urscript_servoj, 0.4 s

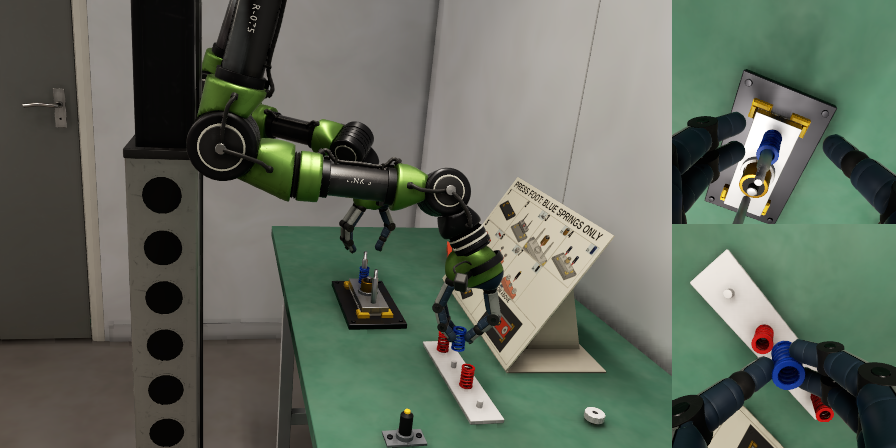R joints 6 -21 107 -20 -53 -147, 368 -278 906, -5 2 -100, -85 53 5, 11, tips 0 -15 144, 12 13 146, -12 15 146. L joints -32 -28 112 -29 -62 -124, 294 135 909, -8 -2 -100, 96 27 -8, 55, tips 0 37 146, 12 -35 147, -12 -35 147. Torso joints 816. Base. Camera -16 -1132 1366, 18 94 -30, 98 -17 7
servoj([0.1011, -0.3662, 1.8644, -0.3472, -0.9324, -2.5615]) # right
rq_move(232) # right
set_thumb([0.000, -0.015, 0.144]) # right
set_index([0.012, 0.013, 0.146]) # right
set_middle([-0.012, 0.015, 0.146]) # right
servoj([-0.5517, -0.4890, 1.9585, -0.5055, -1.0870, -2.1625]) # left
rq_move(143) # left
set_thumb([0.000, 0.037, 0.146]) # left
set_index([0.012, -0.035, 0.147]) # left
set_middle([-0.012, -0.035, 0.147]) # left
set_torso([0.816])
set_base([0.000, 0.000, 0.0000])

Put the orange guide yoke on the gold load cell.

servoj([-0.4369, -0.4334, 1.9870, -0.5025, -1.1377, -2.2118]) # right
rq_move(255) # right
set_thumb([0.000, -0.001, 0.138]) # right
set_index([0.012, 0.001, 0.141]) # right
set_middle([-0.012, 0.003, 0.141]) # right
servoj([-0.3689, -0.3472, 1.8531, -0.6293, -1.5240, -1.5406]) # left
rq_move(141) # left
set_thumb([0.000, 0.038, 0.146]) # left
set_index([0.012, -0.036, 0.147]) # left
set_middle([-0.012, -0.036, 0.147]) # left
set_base([0.000, 0.000, -0.0001])
